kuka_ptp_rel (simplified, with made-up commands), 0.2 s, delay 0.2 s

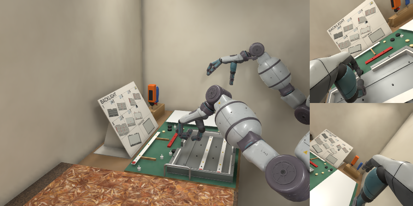R joints 17 31 29 124 46 -82 -6, 585 -482 274, 38 3 -93, 92 8 38, 119, tips 21 -14 152, 30 130 154, 6 130 155. L joints 45 22 -48 108 10 -91 52, 665 16 72, 2 1 -100, -100 -4 -2, 4, tips 24 -40 133, 27 -76 135, 9 -54 92. Torso joints 554. Base. Camera 444 1195 599, 30 -91 -28, -95 -31 -1

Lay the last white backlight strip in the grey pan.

R: PTP_REL {A1 -0.06, A2 -0.03, A3 -0.01, A4 -0.08, A5 -0.01, A6 0.05, A7 -0.06}
L: PTP_REL {A1 2.87, A2 -1.56, A3 0.53, A4 -6.98, A5 1.24, A6 4.31, A7 -2.19}
L: GRIP(4.2)
